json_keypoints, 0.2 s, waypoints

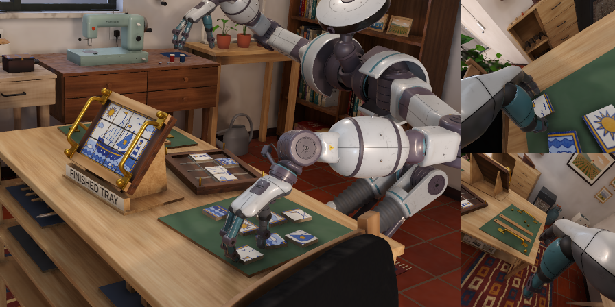R 560 -430 294, 0 0 -100, 98 20 0, 119, tips 21 -14 152, 30 130 154, 6 130 155. L 793 681 36, 0 0 -100, -94 -34 0, 69, tips 21 -13 153, 30 -102 155, 5 -103 155. Base. Camera 1341 1846 693, -37 -87 -32, -93 36 8
{"right": {"points": [559.6, -429.5, 414.3, 491.5, -444.3, 294.4, 627.6, -415.8, 294.3], "thumb": [21.3, -13.5, 151.9], "index": [29.9, 129.6, 153.6], "middle": [5.7, 130.3, 154.5]}, "left": {"points": [793.4, 681.3, 155.6, 751.4, 666.2, 35.6, 835.0, 696.5, 35.6], "thumb": [20.8, -13.1, 153.1], "index": [30.1, -102.3, 154.8], "middle": [5.5, -102.6, 154.8]}, "base": [0.0, 0.0, 0.000]}

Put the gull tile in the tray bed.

{"right": {"points": [559.6, -429.5, 414.3, 491.6, -444.2, 294.4, 627.6, -415.7, 294.2], "thumb": [21.3, -13.4, 152.0], "index": [30.0, 129.5, 153.6]}, "left": {"points": [793.6, 680.3, 149.6, 751.7, 665.3, 29.6, 835.4, 695.6, 29.6], "thumb": [20.9, -13.2, 153.1], "index": [30.0, -102.5, 154.9], "middle": [5.5, -102.8, 154.8]}, "base": [0.0, -0.1, 0.000]}
